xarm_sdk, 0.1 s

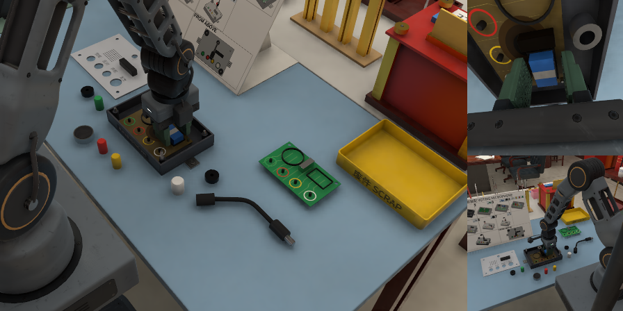R 410 128 32, 0 0 -100, 100 1 0, 37. Base. Camera 10 -482 787, 45 48 -75, 76 -65 4
arm.set_servo_cartesian([409.9, 128.0, 31.6, 179.9, -0.1, 90.4])
arm.set_gripper_position(339)
base.move(0.0, 0.0, 0.0)

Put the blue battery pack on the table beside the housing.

arm.set_servo_cartesian([409.7, 127.3, 31.4, 180.0, -0.1, 90.4])
arm.set_gripper_position(4)
base.move(0.2, 0.0, 0.0)
